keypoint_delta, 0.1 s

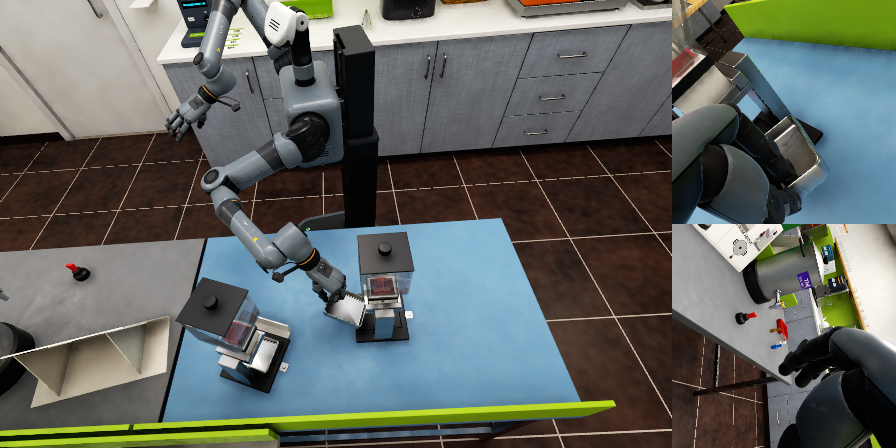R -565 689 989, -58 80 14, -50 -22 -84, 86, tips 16 -4 124, 28 98 125, 6 98 124, -17 98 121. L -80 868 418, -7 99 -8, -93 -4 37, 0, tips 17 -39 123, 24 -52 125, 6 -53 124, -13 -51 121. Base. Camera 1707, -5 78 62, 100 7 0

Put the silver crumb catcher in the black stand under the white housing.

R500500500498499496503501503t500500500i500499500m500499500r500500500 L499510513529502504530498508t504475489i498520490m500504498r500503499 B500500500
